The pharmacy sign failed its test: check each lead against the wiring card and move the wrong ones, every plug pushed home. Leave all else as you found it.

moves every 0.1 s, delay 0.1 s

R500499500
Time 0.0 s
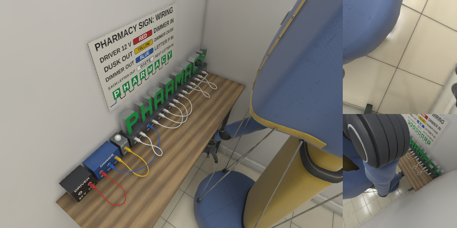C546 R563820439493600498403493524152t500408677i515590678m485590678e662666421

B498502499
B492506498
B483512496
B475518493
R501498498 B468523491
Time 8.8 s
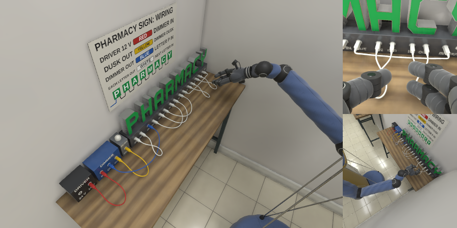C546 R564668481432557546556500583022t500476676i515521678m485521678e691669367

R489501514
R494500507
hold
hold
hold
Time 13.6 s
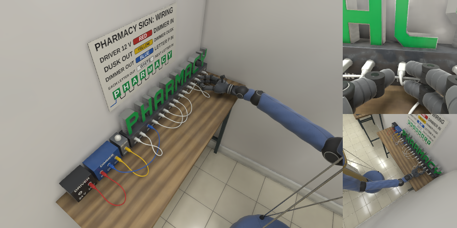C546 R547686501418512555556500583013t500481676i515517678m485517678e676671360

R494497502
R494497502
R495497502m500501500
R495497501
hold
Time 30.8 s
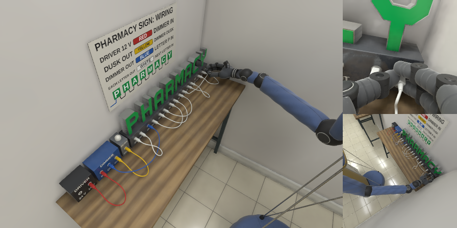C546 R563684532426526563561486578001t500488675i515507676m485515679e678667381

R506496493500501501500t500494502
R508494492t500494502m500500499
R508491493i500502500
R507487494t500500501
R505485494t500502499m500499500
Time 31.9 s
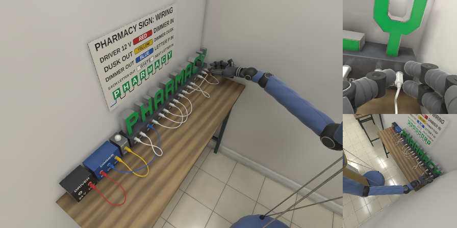C546 R567678528427525563562487577010t500483676i515515678m485515678e682668376

R494489486503499498500
R491488480504499497500
R488489476505499496500
R485491474505498496500
R484493471506498495500
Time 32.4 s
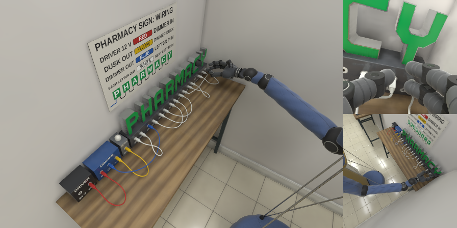C546 R561673517427525563559477578014t500481676i515517678m485517678e682669370

R482494469506498495500
R480494468506498495500
R478496468507498495500
R478499468507498495500
R478500469507498495500
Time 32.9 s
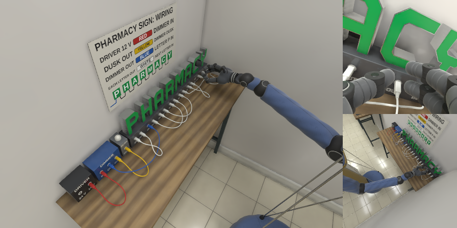C546 R550672501427525563553462576014t500481676i515517678m485517678e681671360

R478501471506498495500
R479502472506498495500e496501488
R483502474506499495500
R485504476506499496500
R485506478505498496500
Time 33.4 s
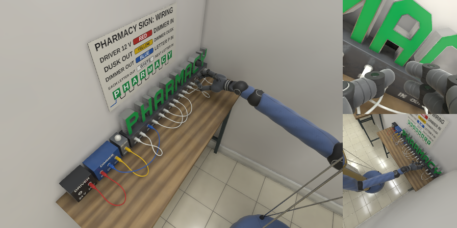C546 R540674487427525564546449572014t500481676i515517678m485517678e678672351

R486508482504498496500
R488508487503499497500
R492505492
R498500497501500500500
hold
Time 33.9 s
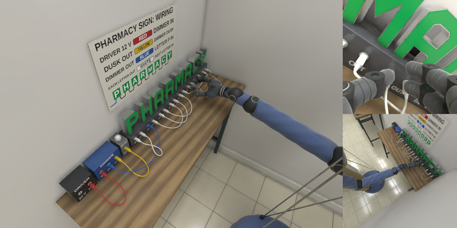C546 R534678481427525564543443570014t500481676i515517678m485517678e676672348

hold
R500499499
R498500499
R497501499
R497502499
R497502499
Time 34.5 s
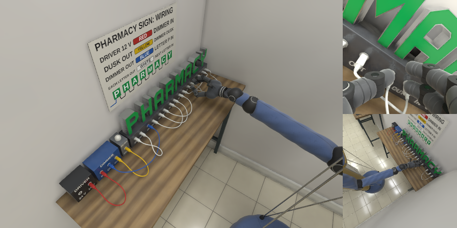C546 R534679481427525564543443570014t500481676i515517678m485517678e675672349

R496502500
R496503500
R497503500
R497503500
R497502501
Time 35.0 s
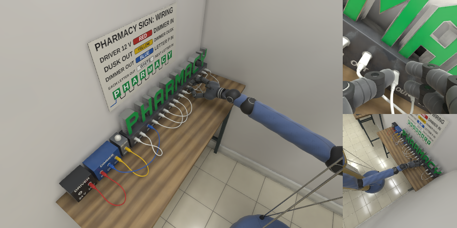C546 R532681482427525564543443570014t500481676i515517678m485517678e673672349

R497502501
R498502501
R498503500
R497503500
R498502500
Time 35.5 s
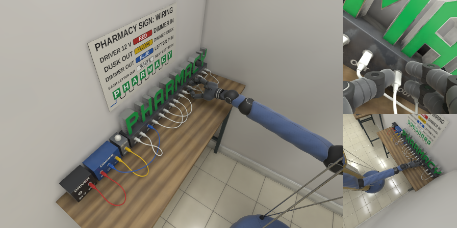C546 R530683483427524564543443570014t500481676i515517678m485517678e672672350

R499500500
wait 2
Rt500502500i500498500m500498500
Rt500504500i500495500m500496500
hold
Rt500504500i500495500m500496500
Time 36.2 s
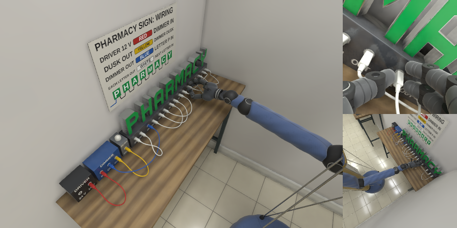C546 R530684483427525564543444571009t500484676i515515678m485515678e672672351

Rt500499500i500495500m500496500
Ri500495500m500501500
Ri500495500m500501500
Ri500495500
Ri500495500
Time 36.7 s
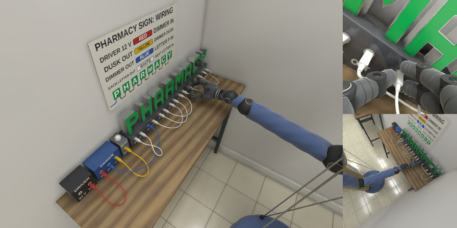C546 R530684483427525564543443571005t500484676i515508678m485514678e672672351

Rt500502499i500498499m500498499
Rt500512495i500491495m500489496
Rt500520491i500486492m500483493
Rt500514494i500491495m500488495
Rt500513494m500488495
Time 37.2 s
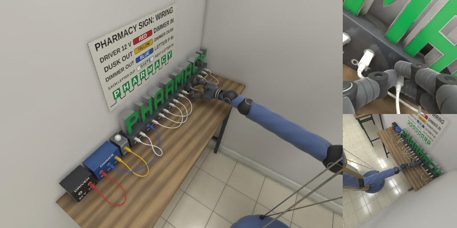C546 R529684483427525564543443571000t500488675i515499675m485513677e672672351

Rt500513494i500494498m500487495
R502499498t500514494m500486495
R503499497i500493497m500486494
R503499497t500517492i500491495m500483493
R504499497t500520490i500489494m500481492
R505499496t500522488i500487493m500478490
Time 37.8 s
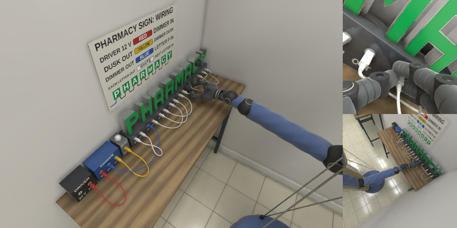C546 R530684483427524564543443571000t500488675i515499675m485513678e672672350

R506499495t500524487i500486492m500477489
R507499494i500486492
R508498493
R507498494
R505498496
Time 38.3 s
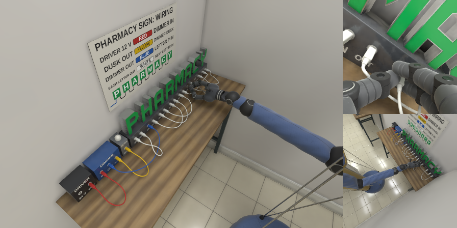C546 R533684481427525564543443570000t500489675i515498675m485513678e675672348

R504499498
R503499498
hold
R501498498
hold
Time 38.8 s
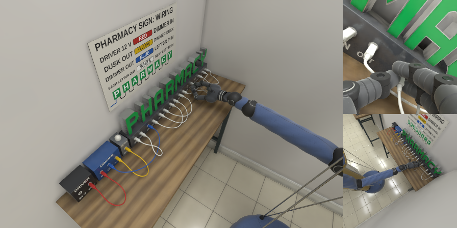C546 R534684480427525564543443570000t500489675i515498675m485513678e676672347

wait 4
R500499499
hold
hold
R500493499
R501489498
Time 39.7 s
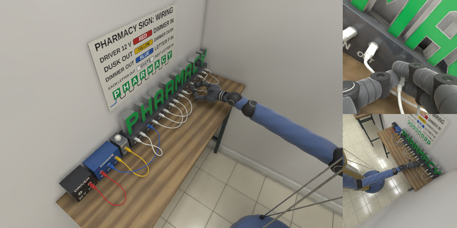C546 R534684480427524564543443570000t500489675i515498675m485513678e676672347

R503486499
R504486500
R506484503
R507485506
R509488509
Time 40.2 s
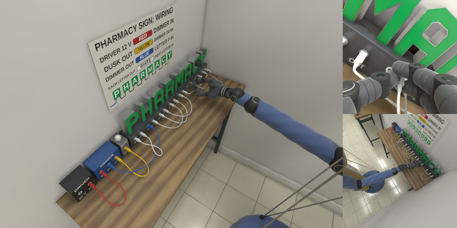C546 R537677482427525564543443570000t500489675i515498675m485513678e677672349

R510490512
R511493514
R511496516
R512498517
R512500515
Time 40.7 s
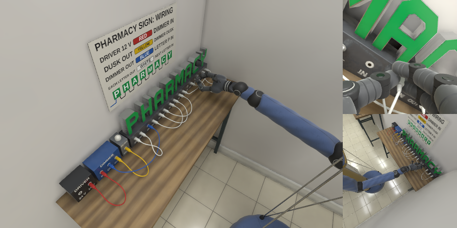C546 R543674490427525564543443570000t500489675i515498675m485513678e681671355

R511502515
R510504515
R507507513
R504510510
R502511507
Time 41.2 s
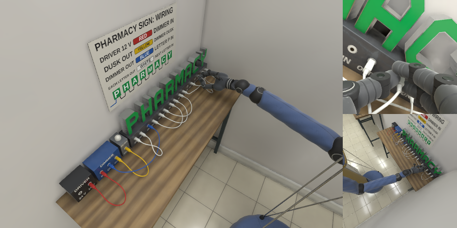C546 R547678498427524564543443570000t500489675i515498675m485513678e683671361

R500511504
R499510502
R498508502e500500506
R498503501
hold
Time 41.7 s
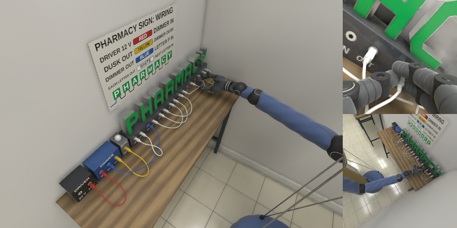C546 R546684501427524564543443570000t500489675i515498675m485513678e682671363

R500499498
hold
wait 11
R499499500
R498500502
R498500503
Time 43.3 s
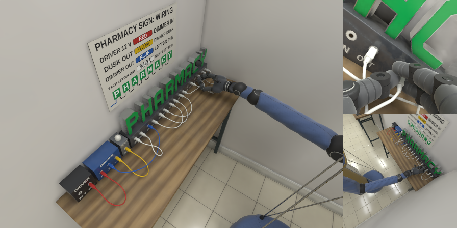C546 R546684501427525564543443570000t500489675i515498675m485513678e682671363

R498499502
R497498501
R497498501
R497498501
R496498501
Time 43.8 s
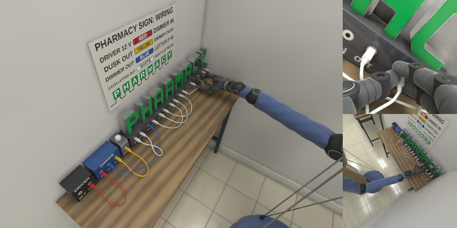C546 R545684502427525564543443571000t500490675i515498675m485513678e681671364

R496498502
R495499502
R494499502
R494498503
R494498503
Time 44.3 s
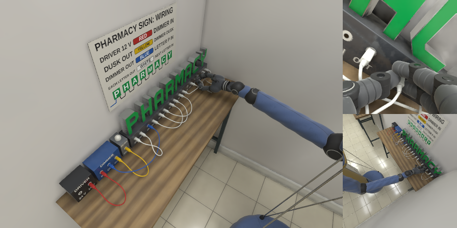C546 R543684503427525564543443570000t500490674i515498675m485513678e679671365

hold
hold
R498498500
Rt500518491i500491495m500481492
R499498499t500505497i500505500m500492496
R500498499t500494502i500516503m500502500
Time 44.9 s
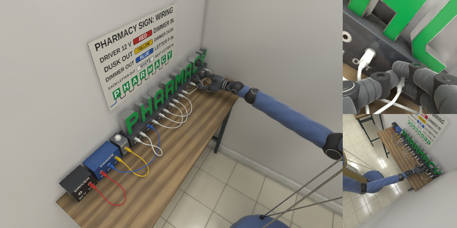C546 R543684503427525564543443570000t500490674i515499675m485514678e679671365

R503496498t500492502i500517503m500503500
R506494496t500491502i500514503m500503500
R508491495t500493502m500503500
R508489494m500501500
R506491496t500497501
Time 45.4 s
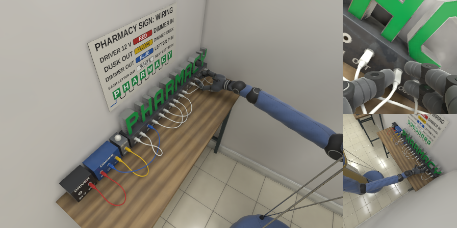C546 R546681502427525564543443571015t500480677i515516678m485517678e682671364

R502496498t500501500
Rt500502499
Rt500503499
R500497498
R500492492499500501500
R498487486498500501500
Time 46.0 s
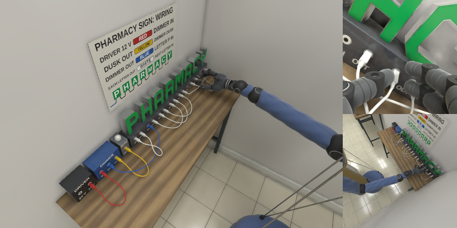C546 R546681501427525564543444571013t500481677i515517678m485517678e683671363

R495487481497500501500
R492489478497499502500
R489492476497499502500
R486492475497499503500
R484493474496500503500
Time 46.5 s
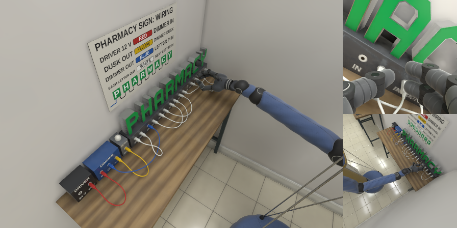C546 R542675490426526562544449574013t500481677i515517678m485517678e680672355

R484493473496500503500
R483494469496499503500
R483496467495499503500
R482496466495499503500
R481495467495499503500
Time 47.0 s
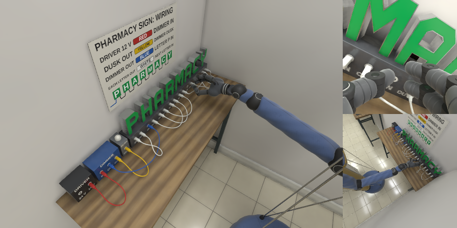C546 R533673474424527559546459579013t500481677i515517678m485517678e674672343

R480496467495499503500
R479497468495499503500
R479498470496499503500
R478499469496499503500
R479500470495499503500e489498484
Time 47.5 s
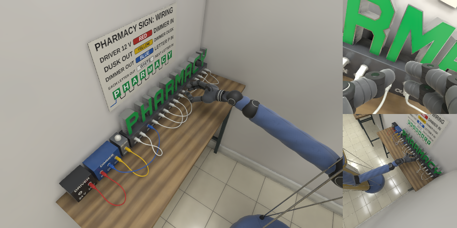C546 R521672457421528555547468583013t500481677i515517678m485517678e667671332

R480501471495499503500e499499495
R481502472495500503500e506500504
R482503473496500503500
R481503474496499503500e497500497
R481503475496499502500e503502508
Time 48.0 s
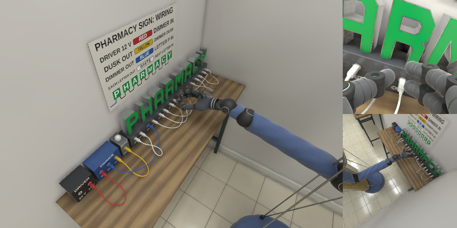C546 R511674442419528552548479585013t500481677i515517678m485517678e666671329

R483504477497499502500
R485505479497499502500e495499497
R487505483497499502500
R489505487498499501500
R494503492499500501500
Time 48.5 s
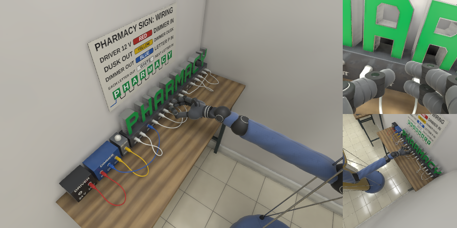C546 R502677431418528549547486587013t500481677i515517678m485517678e665671328

hold
R500499499
hold
hold
R498499498
R496500498e500501508
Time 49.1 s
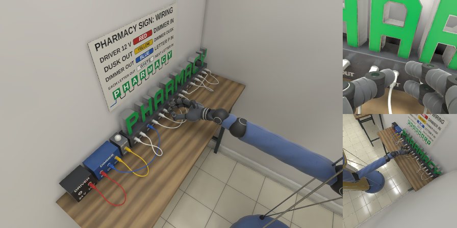C546 R501678430418528549547487587013t500481677i515517678m485517678e664671327

R495501498
R496501499e500501510
R496501499
R496503499e500501511
R496504500
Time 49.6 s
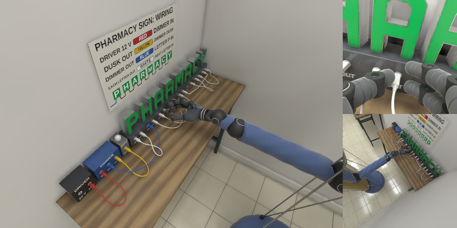C546 R498679430417528549547487587013t500481677i515517678m485517678e664671332

R497503501e500501510
R497502500
R497502501
R497503501
R497503501
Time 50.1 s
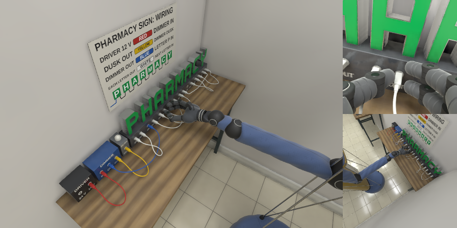C546 R496682431418528549547487587013t500481677i515517678m485517678e663672335

R498503500
R498502500
hold
R500499499
hold
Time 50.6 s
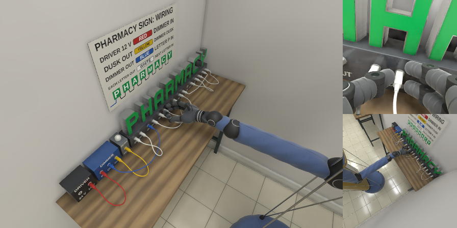C546 R495684432417528549547487587013t500481677i515516678m485517678e663672335

hold
R500499498i500496500m500495500
hold
R500499498i500495500m500495500
Ri500495500m500495500
Ri500495500m500499500
Ri500495500
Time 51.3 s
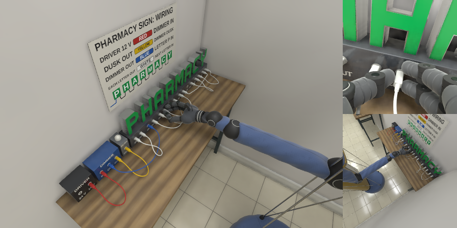C546 R495684432418528549547487587007t500481677i515510678m485512679e663672335

Ri500495500
Ri500495500
Ri500495500
Rt500510496i500494496m500491496
Rt500521491i500487493m500482493
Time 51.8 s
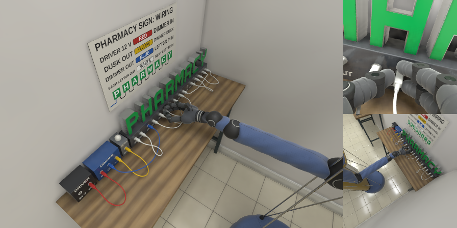C546 R495684431418528549547487587003t500483676i515503678m485512678e663672335

R501499498t500528486i500482489m500476489
R502498497
R503498496i500487493
R504498495
R505498494m500476488
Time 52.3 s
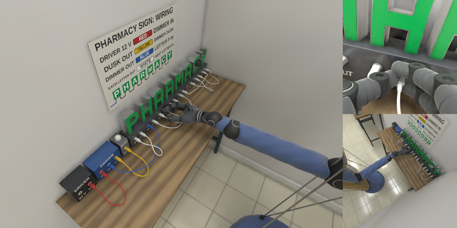C546 R495684431418528549547487587000t500488674i515498674m485512679e663671335

R506498494i500487493
R506498494
R506498495
R505498496
R505499497
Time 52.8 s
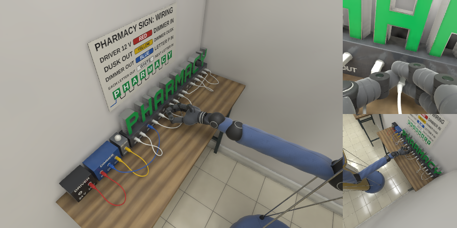C546 R498684429418528549547487587000t500489674i515498674m485512678e666671333

R505499497
R504499497
hold
hold
R500498499
hold
